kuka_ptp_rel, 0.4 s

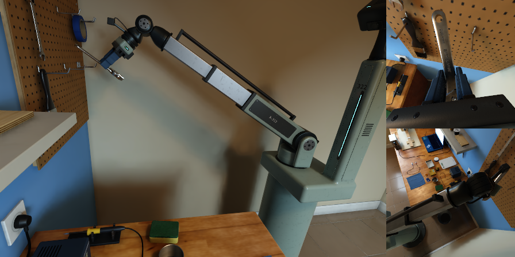R joints 8 120 188 190 8 -75 151, 961 -94 534, 71 4 -70, 29 -93 23, 23. Camera 786 783 577, -22 -92 -33, -98 20 8

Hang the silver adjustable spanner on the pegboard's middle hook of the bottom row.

PTP_REL {A1 1.35, A2 -0.30, A3 0.3, A4 0.2, A5 0.44, A6 -1.78, A7 1.82}
GRIP(0.0)
